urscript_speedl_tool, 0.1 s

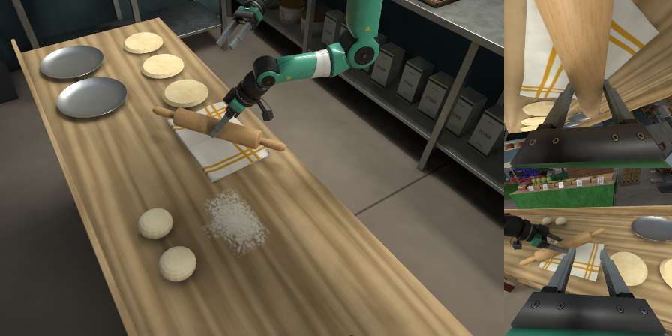R -77 617 1110, -56 41 -72, -70 22 68, 48. L -98 760 885, -55 83 8, -34 -14 -93, 55. Base. Camera 825, 0 72 69, 100 0 0

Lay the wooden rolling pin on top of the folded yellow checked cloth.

speedl(in_tool([0.000, 0.000, 0.000, 0.00, 0.00, 0.00]), a=5) # right
rq_move(103) # right
speedl(in_tool([0.022, -0.026, 0.068, 0.08, 0.08, 0.01]), a=5) # left
rq_move(112) # left
set_base([0.000, 0.000, 0.00])
